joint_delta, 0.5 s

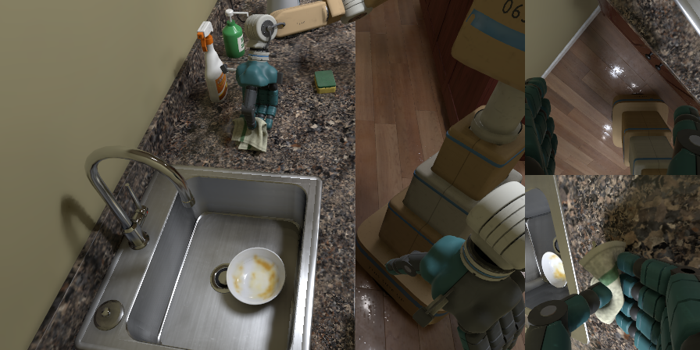R joints 15 47 82 -115 75 -40, 575 -449 940, 40 30 -87, -69 -52 -50, 4, tips 0 -14 177, 43 16 182, 14 16 182, -14 16 182, -43 16 182. L joints 53 15 64 18 -115 99, 652 242 1037, 0 0 -100, 0 -100 0, 156, tips 0 97 180, 43 -93 183, 14 -93 183, -14 -93 183, -43 -93 183. Torso joints 629. Camera 974 258 1650, -32 -56 -77, -81 58 -8

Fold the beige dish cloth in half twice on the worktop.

R485510506513491496496t500513494i500495498m500495498r500495498l500495498 L500500499500500500500
